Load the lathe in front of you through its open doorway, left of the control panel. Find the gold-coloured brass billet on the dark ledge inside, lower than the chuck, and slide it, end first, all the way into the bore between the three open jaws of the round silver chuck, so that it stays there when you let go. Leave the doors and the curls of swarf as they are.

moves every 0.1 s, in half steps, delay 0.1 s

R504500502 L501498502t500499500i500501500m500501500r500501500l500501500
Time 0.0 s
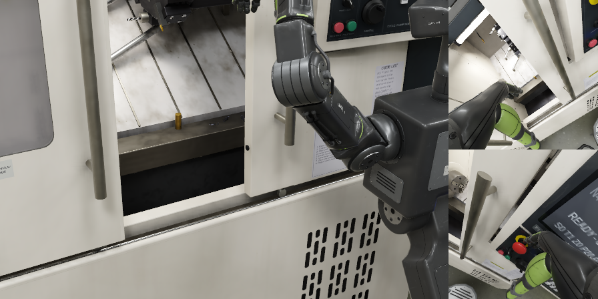C529 R590587650499600501452499588096t515488623i521606624m504606625r487607622l472604602e656593636 L526608600501600500549500413096t515512623i521394624m504394625r487393622l472396602e541615529

L496512505501504502500t500489501i500512501m500512500r500512500l500509505
L485534510502508506500t500488501i500514501r500512500l500508504
R501498502 L472560516502512511500t500486501i500513500m500512500r500512500
L462580522503518512500t500487500i500512500m500512500r500512500l501511503
L455590529504522514500t500488500i500512500m500512500r500512500l500513502
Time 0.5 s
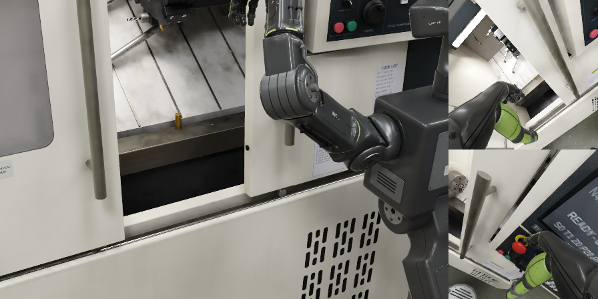C529 R590587650499600501452499588096t515488623i521606624m504606625r487607622l472604602e656593636 L520620603494600502540504408069t515495625i521412625m504410625r488409622l473409608e532625526

L455590534505522516500t500488500i500511500m500512500r500512500l500512501
R502500503 L458588539505522516500t500496500i500505500m500505500r500505500
L461586542505522516500t500497500i500504500m500505500r500505500l500501499
L458586546505524518500t500497500i500502500m500504500r500504500l500501500
L458584549505524518500t500501500i500501500m500501500r500503500
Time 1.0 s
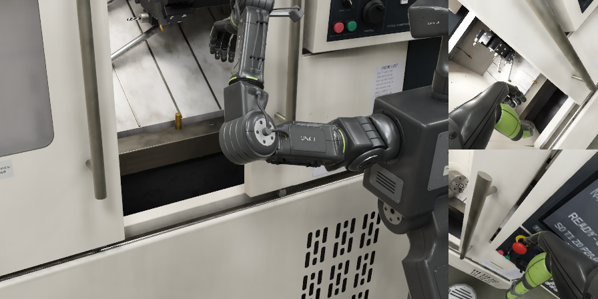C529 R590587650499600501452499588096t515488623i521606624m504606625r487607622l472604602e656593636 L508643612482598509521512403049t515486624i521423625m504421625r488421622l473421609e519645528

L459580551506524517500t500493499i500504499m500502499
L459580555506524517500t500499500i500501500m500501500
L461578561505524518500t500493499i500503500m500503500e473612565
L463576564505526518500t500501500i500498500m500500501
L465572563505526518500i500498500
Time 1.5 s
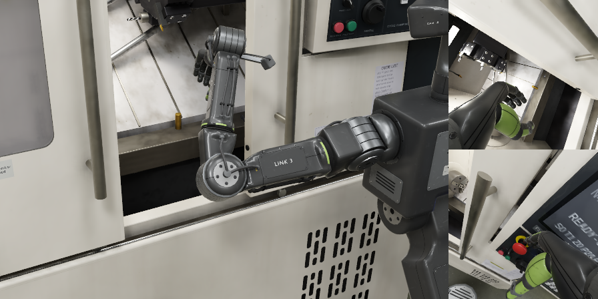C529 R590587651499600501452499588096t515488623i521606624m504606625r487607622l472604602e656593636 L495667629468593521492519402040t515480624i521426625m504425625r488423622l473422610e506681545

L465570568505526518500m500499500
L466566572506526520500
L465564575508526519500
L467560578508528519500
L470558582507528522500
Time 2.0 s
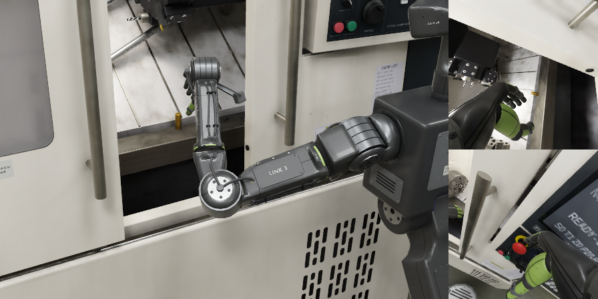C529 R590587651499600501452499588096t515488623i521606624m504606625r487607622l472604602e656593636 L486685647461586533467520408044t515482624i521424625m504424625r488423622l473422610e507692553

L471554583507528522500
L473552587509530521500
L474548588509530521500
L477544589509530521500
L478538591509530521500
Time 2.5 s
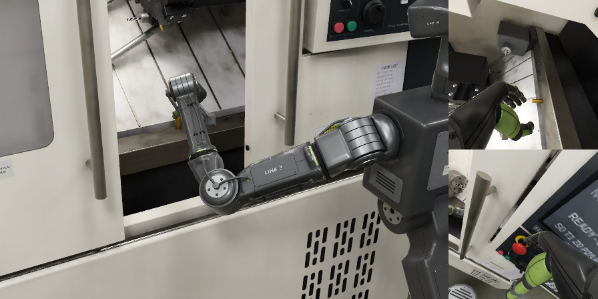C529 R590587651499600501452499588096t515488623i521606624m504606625r487607622l472604602e656593636 L476701674457574551437515424044t515482624i521424625m504424625r488423622l473422610e508703575

L481534591508530523500
L483530592508530523500
L485526591509530521500
L488520581508526519500
L491512568506522517500
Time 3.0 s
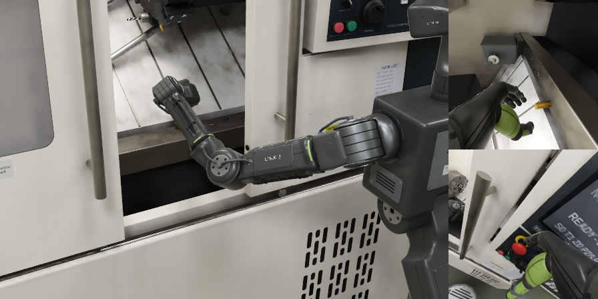C529 R590587651499600501452499588096t515488623i521606624m504606625r487607622l472604602e656593636 L472710700460562568416505446044t515482624i521424625m504424625r488423622l473422610e512700600

L494504547506516513500
L499500527503510508500
L500498512500504504500
hold
hold
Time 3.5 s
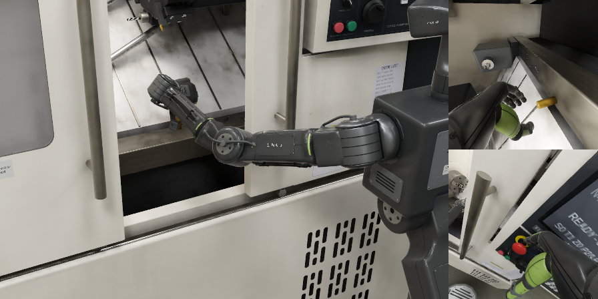C529 R590587651499600501452499588096t515488623i521606624m504606625r487607622l472604602e656593635 L471712708463558572411500454044t515482624i521424625m504424625r488423622l473422610e514693610

hold
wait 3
L506494498
hold
hold
hold
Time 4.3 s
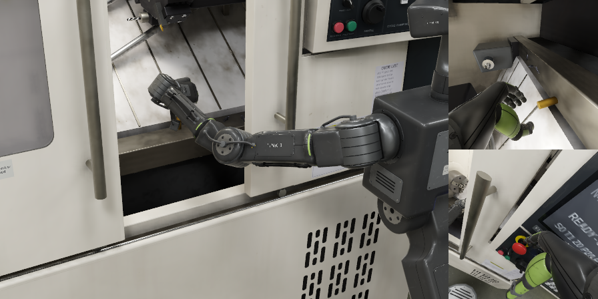C529 R590587651499600501452499588096t515488623i521606624m504606625r487607622l472604602e656593635 L471711708462558572411500454044t515482624i521424625m504424625r488423622l473422610e514694609

L508512495t500498500i500501500m500501500r500502500l500501500
L513528491t500493500i500503500m500502500r500504500l500503500
L511538491t500498500i500501500m500501500r500504500
L508538495t500494500i500503500m500502500r500505500l500505500
L508530497t500498500i500504500m500505500
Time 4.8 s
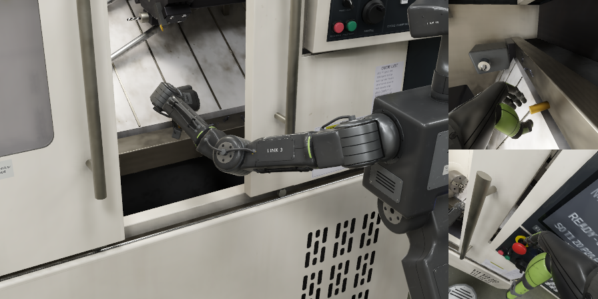C529 R590587651499600501452499588096t515488623i521606624m504606625r487607622l472604602e656593635 L473719706462558572411500454037t515478624i521426625m504425625r488427622l473425610e515699607

L504520500i500504500
Lt500496500m500502500
L503500498t500501500i500499500
Lt500496499i500502499m500502499
Lt500497500i500504500m500505500r500505500l500504500
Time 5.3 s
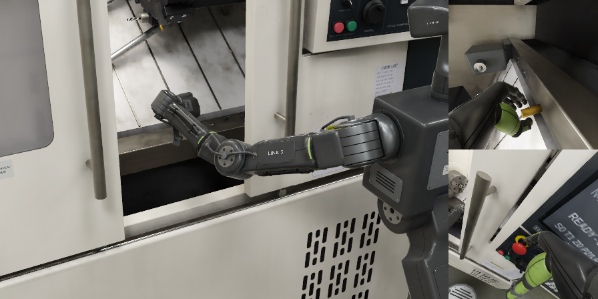C529 R590587651499600501452499588096t515488623i521606624m504606625r487607622l472604602e656593636 L473723706462558572411500454030t515475624i521429625m504429625r488430622l473428610e516701606

Lt500492500i500510500m500510500l500510500
Lt500498501i500509501m500504501r500505500l500505500
Lt500497500i500504500m500505500r500505500l500505499
Lt500497500i500502500m500503500r500505500
Lt500496499i500502499m500502499l500502500
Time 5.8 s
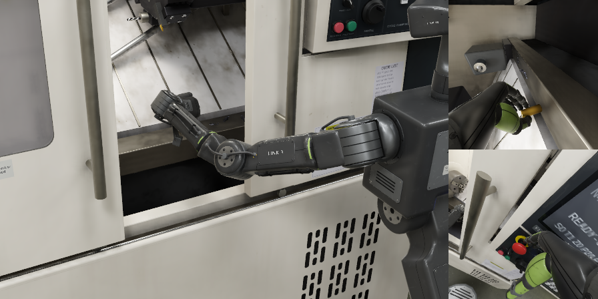C529 R590587651499600501452499588096t515488623i521606624m504606625r487607622l472604602e656593635 L473722706462558572411500454016t515469624i521439625m504437626r488437622l472436609e516701606

Lt500490497i500505498m500503498r500506500l500505500
Lt501486496i500507498m500505498
Lt501487496
Li499507498m500506498r500502500l500502500
Lt500493498i499505499
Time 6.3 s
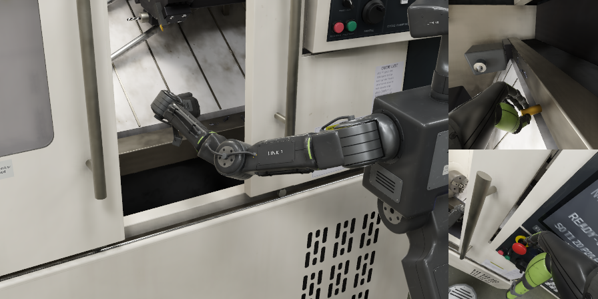C529 R590587651499600501452499588096t515488623i521606624m504606625r487607622l472604602e656593636 L473722706462558572411500454011t516466624i521441625m504438626r488444622l472442609e516701606

Lt500494498i500504499
Lt500495498
L503484501499500503500i500502499m501504498
L502464499499500506500t500495499
L501446497494498513500m500503499
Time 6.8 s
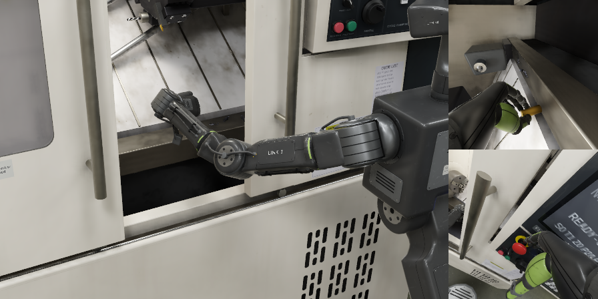C529 R590587651499600501452499588096t515488623i521606624m504606625r487607622l472604602e656593635 L473719706461558572411498454012t516467624i521441625m504439625r488444622l472442609e515700606

L497438495489496524500t499493498
L491436494486496530500t499492498i500503500m500504499
L487442492485496531500t499492497i500504499
L486450493485496531500t499491498i500505499m500506498r500501500l500501500
L486460493485496531500t500505502i500496501m500498501r500495500l500495500
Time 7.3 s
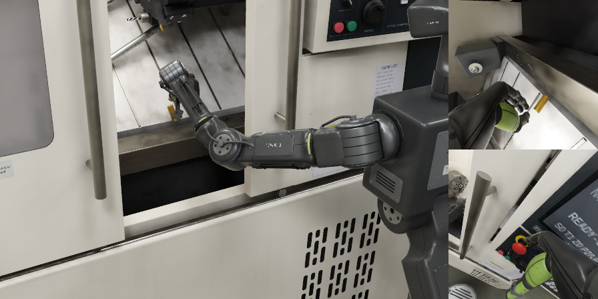C529 R590587651499600501452499588096t515488623i521606624m504606625r487607622l472604602e656593635 L469705705446555564416473453002t515460622i521444624m504442624r488444622l472442609e512693606

L483464492485496531500m500497501
L481468489483496533500i500496501
L479470490484496534500
L478472488485496531500
L478474488485496531500
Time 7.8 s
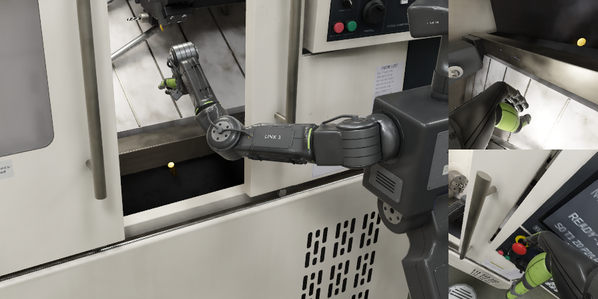C529 R590587651499600501452499588096t515488623i521606624m504606625r487607622l472604602e656593636 L462697702429544554431442457011t515466624i521440625m504440625r488440622l472438609e511686607

L478478488485496531500
L475478487486496533500
L474480486486496533500
L471482485485494531500
L467484483485494531500
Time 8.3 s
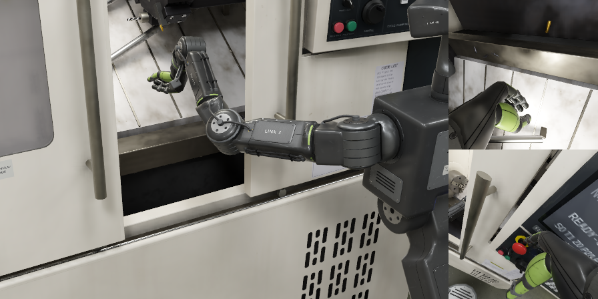C529 R590587651499600501452499588096t515488623i521606624m504606625r487607622l472604602e656593635 L453690698415526545456417466011t515466624i521440625m504440625r488439622l472437609e510682607

L466486481485496531500
L465486480486496533500
L461486477484496534500
L459488477483496533500
L452490474485496531500
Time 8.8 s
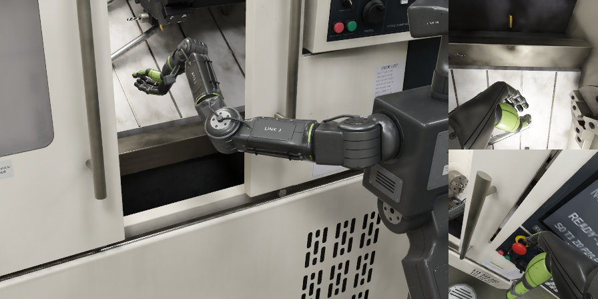C529 R590587651499600501452499588096t515488623i521606624m504606625r487607622l472604602e656593635 L442686692408505540486403479011t515466624i521440625m504440625r488439622l472437609e509680606

L446492468485496531500
L445494467487496528500
L450496468491496520500
L463496476494498513500
L481496486
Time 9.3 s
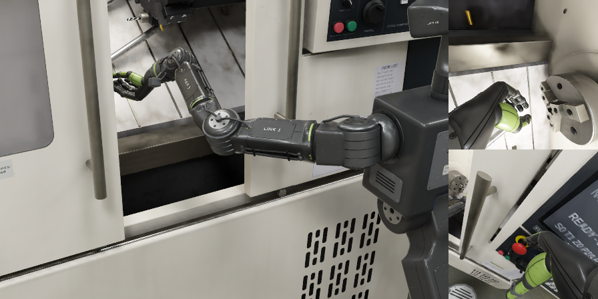C529 R590587651499600501452499588096t515488623i521606624m504606625r487607622l472604602e656593636 L427685684408489537507401489011t515466624i521440625m504440625r488439622l472437609e508680603

L496496493
hold
hold
hold
hold
Le496486498
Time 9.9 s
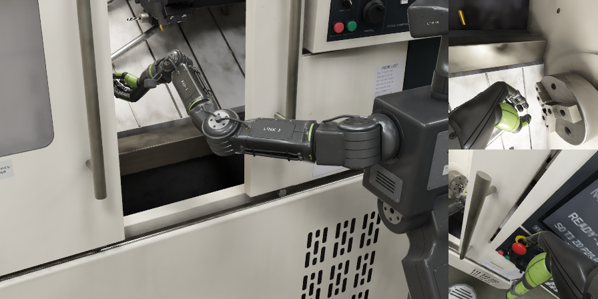C529 R590587651499600501452499588096t515488623i521606624m504606625r487607622l472604602e656593636 L426685684408489537508401489011t515466624i521440625m504440625r488439622l472437609e508680602

Le493472493
Le493468490
Le495468492
Le497474495
Le497472495
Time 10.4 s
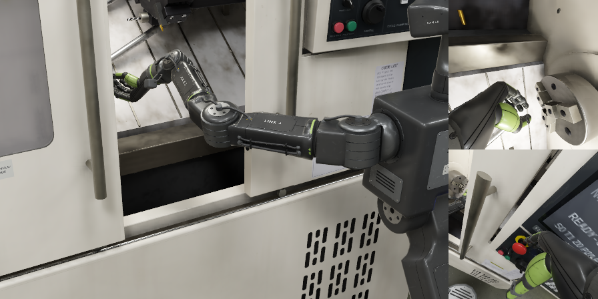C529 R590587651499600501452499588096t515488623i521606624m504606625r487607622l472604602e656593636 L426685684408489537508401489011t515466624i521440625m504440625r488439622l472437609e506672600

Le497472499
L502496499e502470499
Re494502499 Le501470502
Le503472501
Le504470502
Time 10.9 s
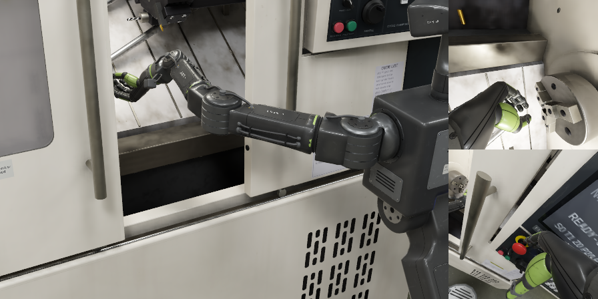C529 R590587651499600500452499588096t515488623i521606624m504606625r487607622l472604602e656593636 L426685684408489537508401489011t515466624i521440625m504440625r488439622l472437609e506664599

hold
Le502490503
hold
hold
hold
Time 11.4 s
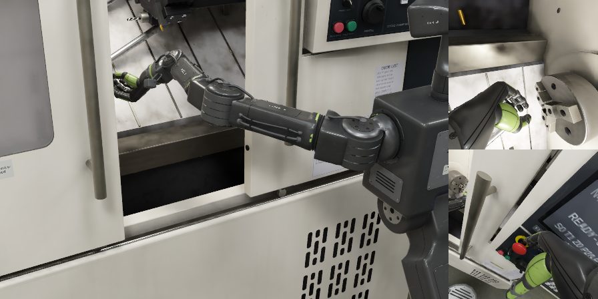C529 R590587651499600501452499588096t515488623i521606624m504606625r487607622l472604602e656593636 L426685684408489537508401489011t515466624i521440625m504440625r488439622l472437609e506661600

L512500482507496496500t500510500i500490500m500491500r500491500l500491500
L523506469513490491500t500516500i500484500m500487500r500488500l500486501
L530510454520486487500m500487500l500486500
L536516448525484484500i500492500m500491500r500491500
L535522447526480481500t500503500
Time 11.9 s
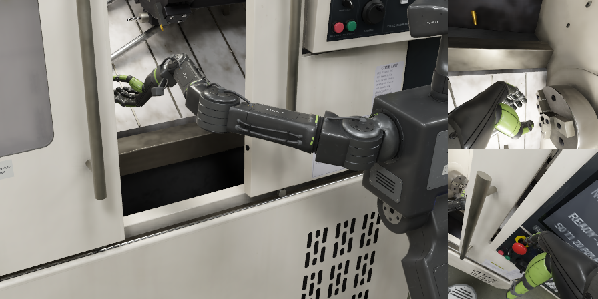C529 R590587651499600500452499588096t515488623i521606624m504606625r487607622l472604602e656593636 L432688675404493527500403476041t515481624i521425625m504425625r488427622l472422609e503662589

L532526450526480481500
L530530454526480481500
L528530458524480482500e495508463
L527534461524478482500e497508466
L525534462525478484500e497514469
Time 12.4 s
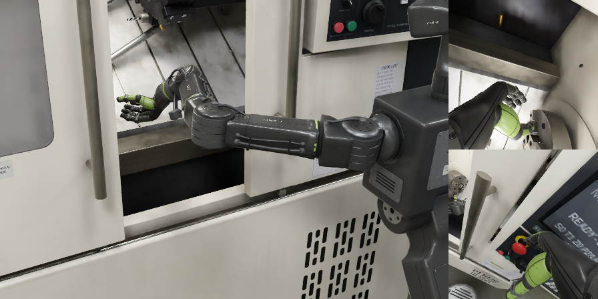C529 R590587651499600500452499588096t515488623i521606624m504606625r487607622l472604602e656593636 L439697662400506508491413452044t515483624i521424625m504423625r487423622l472422609e501665577

L522538464525478484500e499512472
L521538467524478482500e498512475
L522542471524478482500
L520542475524478482500
L519544478524478482500
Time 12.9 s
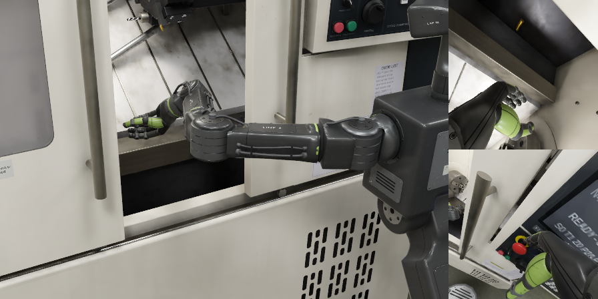C529 R590587651499600501452499588096t515488623i521606624m504606625r487607622l472604602e656593636 L445710653403523491490428431044t515483624i521424625m504423625r487423622l472422609e501669570

L517544479522476483500
L517544482522476483500
L516544485523476485500
L516546487523476485500
L515546490522476483500
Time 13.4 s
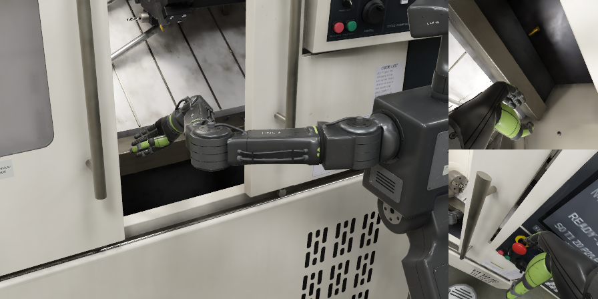C529 R590587651499600501452499588096t515488623i521606624m504606625r487607622l472604602e656593636 L449724648412541476498446416044t515483624i521424625m504423625r487423622l472422609e501673568

L515546493522476483500
L514546496523476485500
L512546497523474485500
L513546499522474483500
L514546503521474484500e500508512
